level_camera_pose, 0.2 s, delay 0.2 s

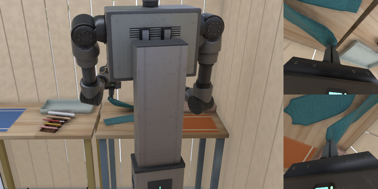R 111 684 1482, -10 97 23, -76 -23 61, 2. L -201 686 1551, -12 97 23, -96 -5 -28, 3. Base. Camera 1600, 0 40 92, 100 0 0
R528671621490597523424477561002 L450671638488597523404495472003 B500500500

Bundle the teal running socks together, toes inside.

R529672612488597523423476559000 L450672626489597523405497468006
